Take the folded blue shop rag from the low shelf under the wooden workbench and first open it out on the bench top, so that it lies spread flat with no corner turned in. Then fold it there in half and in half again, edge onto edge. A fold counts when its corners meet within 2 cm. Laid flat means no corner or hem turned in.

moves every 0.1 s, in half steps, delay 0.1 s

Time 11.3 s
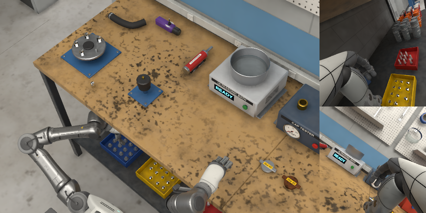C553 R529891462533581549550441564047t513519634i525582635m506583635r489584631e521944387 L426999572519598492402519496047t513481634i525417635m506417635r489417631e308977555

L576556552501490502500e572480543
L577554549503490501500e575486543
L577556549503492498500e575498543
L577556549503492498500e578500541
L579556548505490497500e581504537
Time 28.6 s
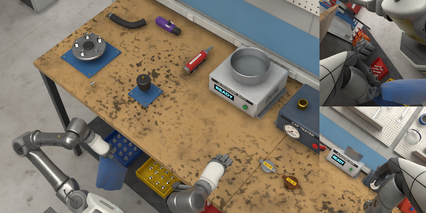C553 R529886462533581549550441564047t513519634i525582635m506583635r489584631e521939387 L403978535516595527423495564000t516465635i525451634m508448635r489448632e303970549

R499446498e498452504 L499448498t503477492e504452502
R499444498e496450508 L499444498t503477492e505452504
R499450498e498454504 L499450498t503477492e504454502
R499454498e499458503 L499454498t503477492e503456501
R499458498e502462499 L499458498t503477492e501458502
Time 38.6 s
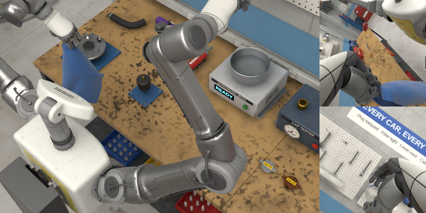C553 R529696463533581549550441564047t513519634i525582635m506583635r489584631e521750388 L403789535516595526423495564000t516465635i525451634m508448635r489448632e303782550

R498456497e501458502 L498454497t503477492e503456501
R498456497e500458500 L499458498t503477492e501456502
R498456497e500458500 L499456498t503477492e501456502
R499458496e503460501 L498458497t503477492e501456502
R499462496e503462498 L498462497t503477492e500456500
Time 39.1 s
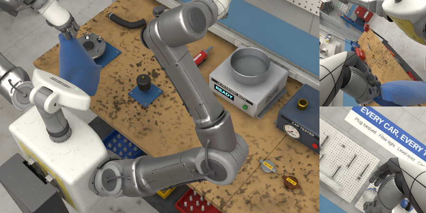C553 R529685463533581549550441564047t513519634i525582635m506583635r489584631e520739388 L403777536516595527423495564000t516465635i525451634m508448635r489448632e303771550

R498468497e504466492 L499468498t503477492e496460498
R498478497e504476495 L499476496t503477492e499472498
R498488497e502488499 L499486496t503477492e501484502
Lt503477492
Lt503477492
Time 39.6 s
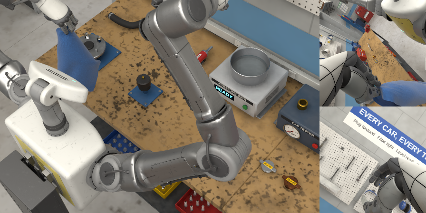C553 R529679463533581549550441564047t513519634i525582635m506583635r489584631e521731386 L403771535516595527423495564000t516465635i525451634m508448635r489448632e302762549

Lt503477492
Lt503477492
Lt503477492
Lt503477492
Lt503477492 E494508
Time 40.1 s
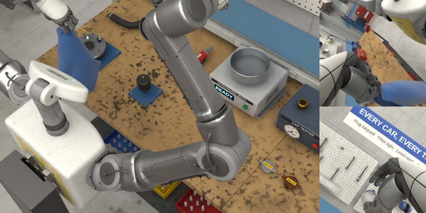C553 R529679463533581549550441564047t513519634i525582635m506583635r489584631e521731386 L403771535516595527423495564000t516465635i525451634m508448635r489448632e302762549

Lt503477492 E478531
Lt503477492 E460558
Lt503477492 E449575
Lt503477492 E453570
R499498496 Lt503477492
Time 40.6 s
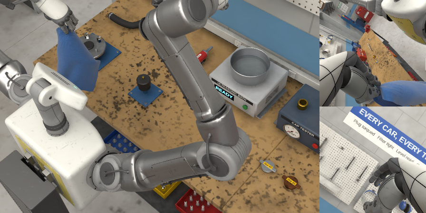C553 R529679463533581549550441564047t513519634i525582635m506583635r489584631e521731386 L403771535516595527423495564000t516465635i525451634m508448635r489448632e302762549

Lt503477492
Lt503477492
Lt503477492
Lt503477492
Lt503477492
Lt503477492
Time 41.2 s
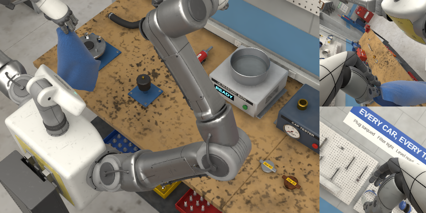C553 R529679463533581549550441564047t513519634i525582635m506583635r489584631e521731386 L403771535516595527423495564000t516465635i525451634m508448635r489448632e302762549

Lt503477492
Lt503477492
Lt503477492
R501510499499498501500 L509506502500500503500t503477492
R507532498496494504500 L527520509498498509500t503477492
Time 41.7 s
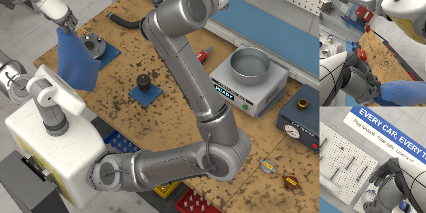C553 R529679463533581549549441564047t513519634i525582635m506583635r489584631e521731386 L403771535516595527423495564000t516465635i525451634m508448635r489448632e302762549

R517560499495492506500 L550536516496496513500t503477492
R524584500492490509500 L573550518494496516500t503477492e570484553
R528596502489488512500 L584560515492496517500t503477492
R527600500488486510500 L585564507492494515500t503477492
R523598499488486510500 L582566502492494512500t503477492
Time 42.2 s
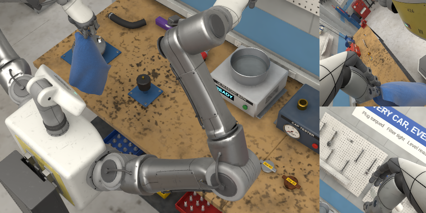C553 R534700464523586545547450572047t513519634i525582635m506583635r489584631e526742379 L420784540502598521422488562000t516465635i525451634m508448636r489448632e318759561

R518596498489486512500e503546449 L578566495493494510500t503477492
R517596499489486512500 L576566491495494506500t503477492
R518598501489486512500 L576566485494494503500t503477492
R521598503488486510500 L576568480493494502500t503477492
R524598503488486510500 L577568475493494502500t503477491
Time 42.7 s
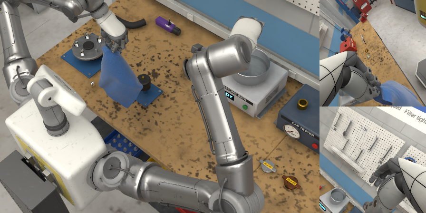C553 R539727464509592537542463583047t513519634i525582635m506583635r489584631e527754365 L441802538492599514420486558000t516465635i525451634m508448636r489448632e342761574

R523598505489486512500 L574566470494494500500t503477491e586522524
R521600503489486512500 L572568466494492497500t503477492e583522519
R521598503488488510500 L569564460494492495500t503476492
R517596505488488510500 L566564457494494495500t503476492
R512598514489486512500 L563564455495494493500t503476492
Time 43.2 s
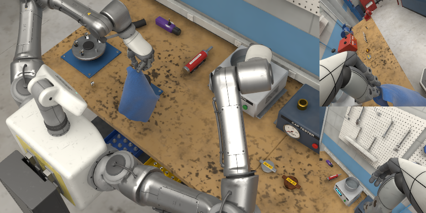C553 R546755465495596527534476591047t513519634i525582635m506583635r489584631e526761357 L461820529491599507416489554000t516465635i525451634m508448636r489448632e365767580

R508598524491486513500 L564564453494492492500t502477491
R501596531494486513500 L564564450494492492500t502477491
R493594540495486514500 L561564448495492490500t502477491
R488590546495486514500 L553556451495492490500t503476492
R484588550496486513500e526504537 L541544459495494490500t503476492
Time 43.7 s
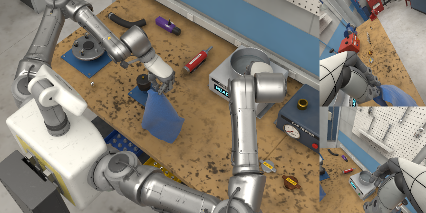C553 R547781473479596518523487596047t513519634i525582635m506583635r489584631e528765358 L479838516496600502412495548000t516465634i525451634m508448635r489448632e387780581

R481588550498488514500 L524526473497496492500t503476492
R481586550498488514500 L508510488t502477492
R481588550496486513500 Lt502477491
R484590550496486513500 Lt502477491
R484590550498488514500 Lt502477491
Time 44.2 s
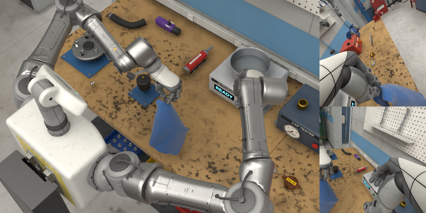C553 R543806486465593511512493599047t513519634i525582635m506583635r489584631e536767369 L485843511500600500411500546000t516465634i525451634m508448636r489448632e395788581

R485590552498488514500 Lt502477492
R484590550496486513500 Lt503476492
R484588550495486514500e533538576 Lt503476492
R483588552498488514500 Lt503476492
R483588552498488514500 Lt502477492
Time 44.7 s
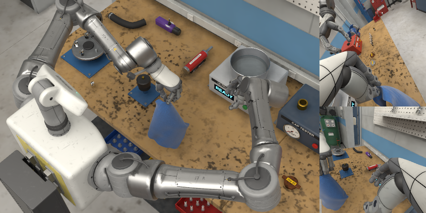C553 R539831500451587502500497600047t513519634i525582635m506583635r489584631e545777387 L485843511500600500411500546000t516465635i525451634m508448636r489448632e395788581

R484590550496488513500 Lt502477491
R484590550496486513500 Lt502477491
R484580545498488511500e512564579 Lt502477491
R486564536498492509500e506552565 Lt502477492
R490540523497494506500e501536547 Lt503476492
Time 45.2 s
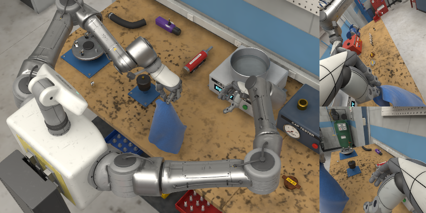C553 R535854513440580493488500599047t513519634i525582635m506583635r489584631e550793407 L485843511500600500411500546000t516465634i525451634m508448635r489448632e395788581

R492514509500498503500e500516524 L494498497t503476492
Lt503476492
Lt502477492
Lt502477491
Lt502477491
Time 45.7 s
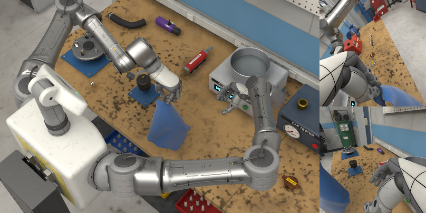C553 R534857514439579492487500599047t513519634i525582635m506583635r489584631e551797412 L484843511500600500411500546000t516465635i525451634m508448636r489448632e395788581

Lt502477491
R497498503 L496500502t502477492
Lt503476492
R496496502 L494498500t503476492
Lt503476492
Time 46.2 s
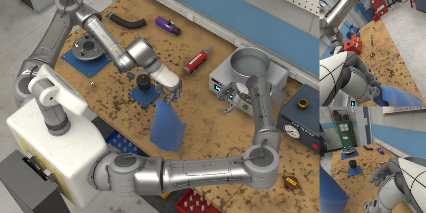C553 R534858515439579492487500599047t513519634i525582635m506583635r489584631e551797412 L484843511500600500411500546000t516465635i525451634m508448636r489448632e395788581

Lt502477492
Lt502477491
Lt502477491
Lt502477491
Lt502477492
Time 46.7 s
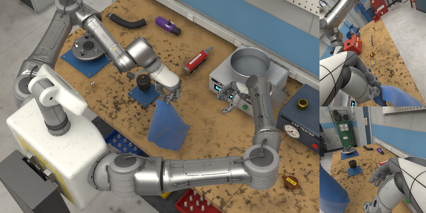C553 R535857515439579492487500599047t513519634i525582635m506583635r489584631e551797412 L484843511500600500411500546000t516465634i525451634m508448636r489448632e395788581

Lt503476492
Lt503476492
Lt503476492
Lt502477492
Lt502477491
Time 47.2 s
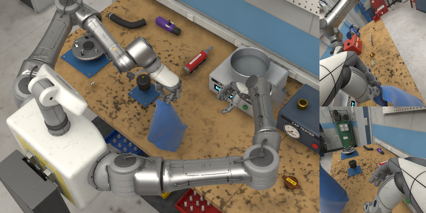C553 R534857515439579492487500599047t513519634i525582635m506583635r489584631e551797412 L484843511500600500411500546000t516465635i525451634m508448636r489448632e395788581

Lt502477491
Lt502477491
Lt502477492
Lt503476492
Lt503476492
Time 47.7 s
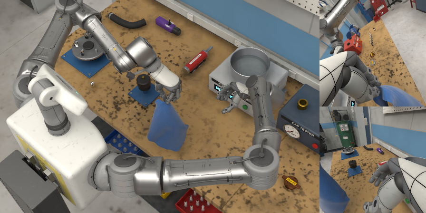C553 R534857515439579492487500599047t513519634i525582635m506583635r489584631e551797412 L484843511500600500411500546000t516465634i525451634m508448636r489448632e395788581

Lt503476492
Lt502477492
Lt502477491
Lt502477491
Lt502477491
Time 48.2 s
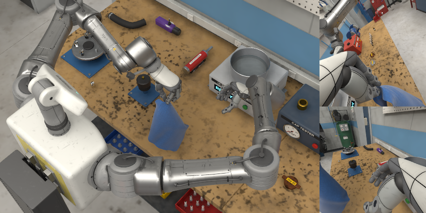C553 R534857515439579492487500599047t513519634i525582635m506583635r489584631e551797412 L484843511500600500411500546000t516465635i525451634m508448636r489448632e395788581

Lt502477492
Lt503476492
Lt503476492
Lt503476492
Lt502477492
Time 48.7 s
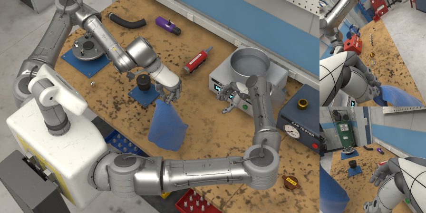C553 R534857515439579492487500599047t513519634i525582635m506583635r489584631e551797412 L484843511500600500411500546000t516465635i525451634m508448636r489448632e395788581

Lt502477491
Lt502477491
Lt502477491
Lt502477492
Lt503476492
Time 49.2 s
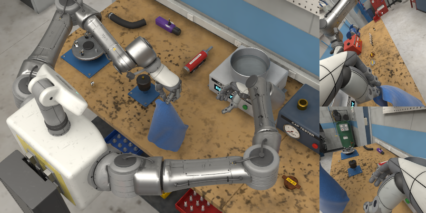C553 R534857515439579492487500599047t513519634i525582635m506583635r489584631e551797412 L484843511500600500411500546000t516465634i525451634m508448635r489448632e395788581

Lt503476492
Lt503476492
Lt502477492
Lt502477491
Lt502477491
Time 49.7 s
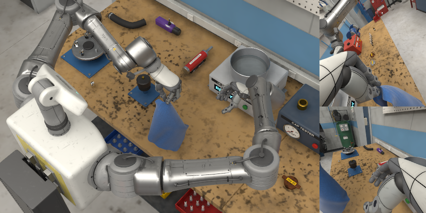C553 R534857515439579492487500599047t513519634i525582635m506583635r489584631e551797412 L484843511500600500411500546000t516465635i525451634m508448636r489448632e395788581

Lt502477491
L496498499500506500500t502477492
R494498500500498500500 L494498500500516500500t503476492
R493500502 L490498502500526500500t503476492
R490500502500498500500 L490498502500532500500t503476492
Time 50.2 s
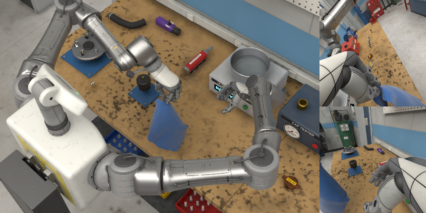C553 R534858515439579491486500599047t513519634i525582635m506583635r489584631e551797412 L484843511500600500415500553000t516465634i525451634m508448636r489448632e394787581

R490498502 L489498503500536500500t502477492e499482499
R492498500499498501500 L487498502500538500500t502477491
R493498502 L490498502500538500500t502477491
R492500503500498500500 L490498502500538500500t502477491
R492500503500496500500 L490498502500538500500t502477492
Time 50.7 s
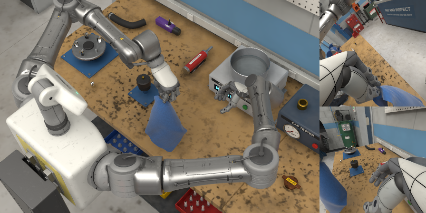C553 R533858516438578490484500599047t513519634i525582635m506583635r489584631e551798414 L482843512500600500438500578000t516465634i525451634m508448636r489448632e394784581

R490500502 L489498501500538500500t502477492
R487498502499496501500 L489498501500538500500t502477492
R486500503499496501500 L487498502500536500500t502477492
R485500505500496503500 L489500503500536500500t502477492
R483500506500494503500 L490498502501538501500t502477492
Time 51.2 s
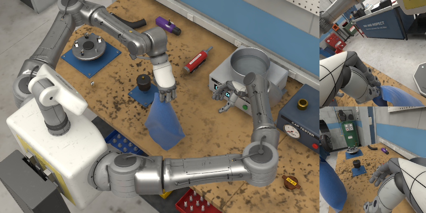C553 R531858517438577487481501598047t513519634i525582635m506583635r489584631e550799416 L480843513501600500468500595000t516465634i525451634m508448635r489448632e398788580

R483500506499494501500 L490498502501538501500t502477492
R485502505499494501500 L490498502500538500500t502477492
R483502504500494503500 L489498503500538500500t502477492e528510490
R482500505500494503500 L489498501501536501500t502477492e529506489
R482500505499494501500 L489500501501536501500t502477492e531504487
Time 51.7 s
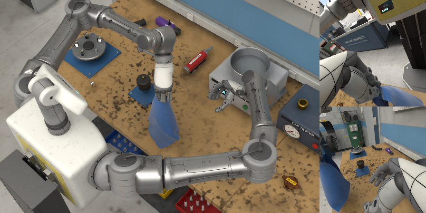C553 R527859518437576484475500597047t513519634i525582635m506583635r489584631e550800419 L478843514501600500504500600000t516465634i525451634m508448635r489448632e404792578

R482500505499494501500 L489500501503538500500t502477492
R480500507499494501500 L490498502504538498500t502477492
R479500508500492503500 L490498502506536497500t502477492
R479502508500492503500 L487498502507536498500t502477492
R479502508499492501500 L487498502507536498500t502477492
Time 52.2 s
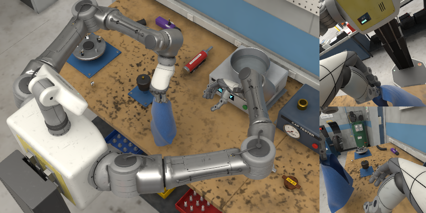C553 R523860520436574479469500595047t513519634i525582635m506583635r489584631e550802423 L476843514502600503538497593000t516465634i525451634m508448635r489448632e410793575

R479502508499492501500 L489498501506536497500t502477492
R478502507499492504500 L489498501506536497500t502477492e522494488
R478502507499494504500 L487498499507536498500t502477492
R478502507499494501500 L487498502507536498500t502477492
R480502507499492501500 L487498502506536497500t502477492
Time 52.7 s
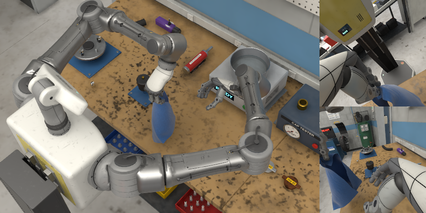C553 R518861522436572474463501593047t513519634i525582635m506583635r489584631e549805428 L473843515506600507566491574000t516465634i525451634m508448636r489448632e416792572

R480500507500492503500e493506531 L487498502504538496500t502477492
R479502508500494503500 L487498502503538494500t502477492
R480500507499494501500 L487498502503536494500t502477492e508486494
R480500507499494501500 L487500502503536494500t502477492e507468493
R482500508500494503500 L487498502503536494500t502477492e504460493
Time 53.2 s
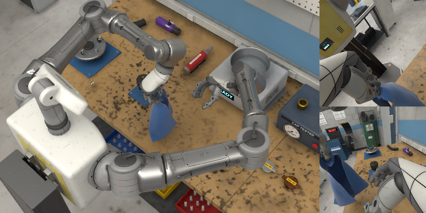C553 R513862524436570468456501590047t513519634i525582635m506583635r489584631e547806434 L471843516514599506589485544000t516465634i525451634m508448636r489448632e419788570

R483502506500494503500 L487498502504536496500t502477492e501458493
R480500507499492501500 L487498502505536494500t502477492e503472494
R482500505499494501500 L490498502503532494500t502476492e503478494
R487500505499496501500 L490498502501524496500t502476492e500472494
R490500502 L493498502501514499500t502476492e498478496
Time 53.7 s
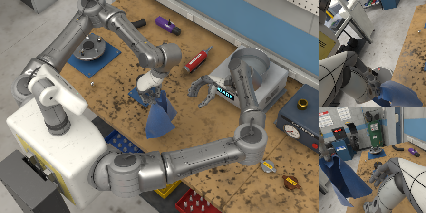C553 R510862525436569465451500587047t513519634i525582635m506583635r489584631e546808438 L470843516520598503596480517000t516465634i525451634m508448636r489448632e419781569

Lt502477492
Lt502477491
Lt502477491
Lt502477491
Lt502477492
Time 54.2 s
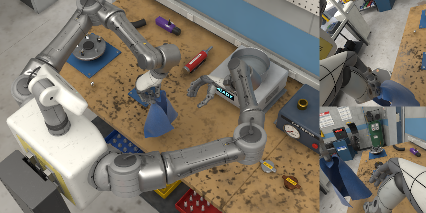C553 R509862526437568464451500587047t513519634i525582635m506583635r489584631e546808439 L469843516520598503597479513000t516465634i525451634m508448636r489448632e419778568

Lt502477492
R494498497 L494498497t502476492
Lt502476492
Lt502477492
Lt502477492
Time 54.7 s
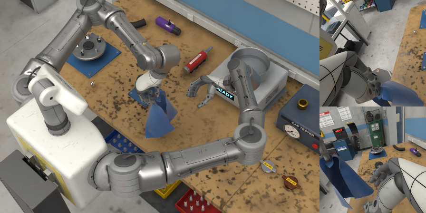C553 R509862525437568464451500587047t513519634i525582635m506583635r489584631e546808439 L469843516520598503597479513000t516465635i525450634m508448636r489448632e419778568

Lt502477491
Lt502477491
Lt502477492
Lt502477492
Lt502477492
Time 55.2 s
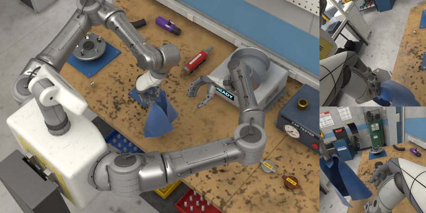C553 R509862526436568464451500587047t513519634i525582635m506583635r489584631e546808439 L469843516520598503597480513000t516465634i525451634m508448636r489448632e419778568

Lt502477492
Lt502477492
Lt502477492
Lt502477492
Lt502477492
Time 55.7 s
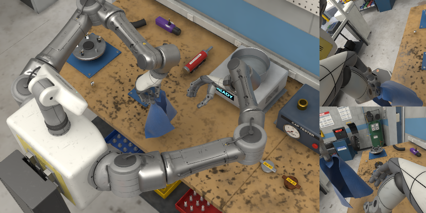C553 R509862526437568464451500587047t513519634i525582635m506583635r489584631e546808439 L469843516520598503597480513000t516465634i525451634m508448636r489448632e419778568

Lt502477492
Lt502477492
Lt502477492
Lt502477492
Lt502477492
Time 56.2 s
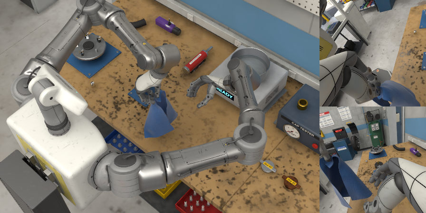C553 R509862526437568464451500587047t513519634i525582635m506583635r489584631e546808439 L469843516520598503597480513000t516465634i525451634m508448636r489448632e419778568

Lt502477492
Lt502477492
Lt502477492
Lt502477492
Lt502477492
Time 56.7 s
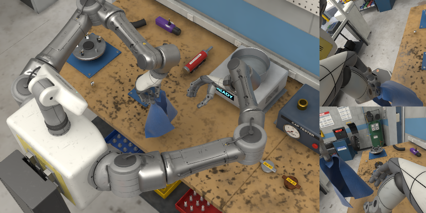C553 R509862526437568464451500587047t513519634i525582635m506583635r489584631e546808439 L469843516520598503597480513000t516465634i525451634m508448636r489448632e419778568

Lt502477492
Lt502477492
Lt502477492
Lt502477492
Lt502477492
